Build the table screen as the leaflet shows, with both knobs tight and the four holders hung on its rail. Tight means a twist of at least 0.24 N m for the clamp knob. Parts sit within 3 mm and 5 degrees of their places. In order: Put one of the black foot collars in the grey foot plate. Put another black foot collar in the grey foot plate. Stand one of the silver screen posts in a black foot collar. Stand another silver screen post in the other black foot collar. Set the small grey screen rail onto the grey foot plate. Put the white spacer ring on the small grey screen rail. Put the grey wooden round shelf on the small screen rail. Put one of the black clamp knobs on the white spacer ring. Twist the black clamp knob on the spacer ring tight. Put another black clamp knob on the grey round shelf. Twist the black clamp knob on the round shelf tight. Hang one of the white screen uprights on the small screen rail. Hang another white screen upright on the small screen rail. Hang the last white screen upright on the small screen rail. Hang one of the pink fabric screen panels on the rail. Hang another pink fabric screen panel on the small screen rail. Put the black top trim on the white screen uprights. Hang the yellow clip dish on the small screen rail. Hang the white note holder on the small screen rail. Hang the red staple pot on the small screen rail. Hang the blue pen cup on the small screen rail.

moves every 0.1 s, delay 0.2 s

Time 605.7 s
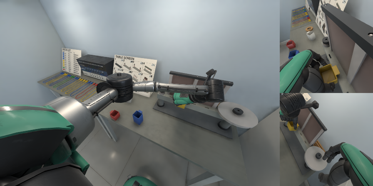C541 R609566288499598518496482598035t515522625i524572626m506572625r490540566l479539559e616536173 L551600343526591532585494447029t514484624i515425625m506455563r490457556l478458551e478552321 E532534

hold
Lt502486498i501512498
hold
L500500500501499500500
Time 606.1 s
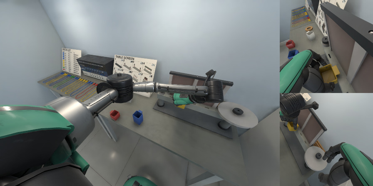C541 R609565288499598518496482598035t515522625i524572626m506572625r490540566l479539559e616536173 L552600343526591532585494447027t514483624i515426625m506455563r490457555l479458551e478553320 E532534

hold
L499501499i501513498
L499501500501500499500
L499502500t501487498
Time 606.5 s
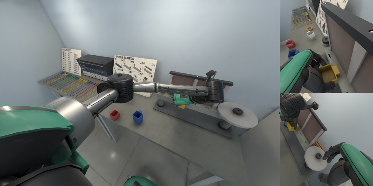C541 R609565288499598518496482598035t515522625i524572626m506572625r490540566l479539559e616536173 L552600343526591533585494448025t515481624i515427625m506455563r490457555l479458551e478553320 E532534

L500502500
L500502499500499500500
L500502499
L499503500
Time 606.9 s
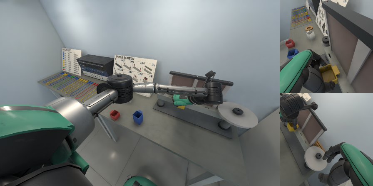C541 R609565288499598518496482598035t515522625i524572626m506572625r490540566l479539559e616536173 L552601343527590533585494448025t515481624i515428625m506455563r490457555l479458551e477553320 E532534

L499504500i502513498
L499504500
L500504500
L500504500
